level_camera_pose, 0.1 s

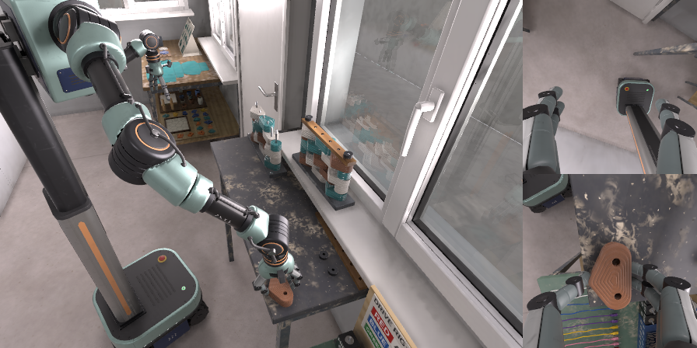R 44 755 460, 8 99 8, 95 -10 30, 52, tips 0 -35 145, 12 34 146, -12 34 147. L -477 605 1377, 0 100 0, 65 0 -76, 126, tips 0 75 145, 12 -74 147, -12 -74 147. Base. Camera 782, 0 62 78, 100 0 0
R511689365508599508595490530052t500500500i500500500m500500500 L381651594500600500565500424126t500500500i500500500m500500500 B500500500

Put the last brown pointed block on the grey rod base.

R512686367508599508595489530037t500523494i500482497m500482496
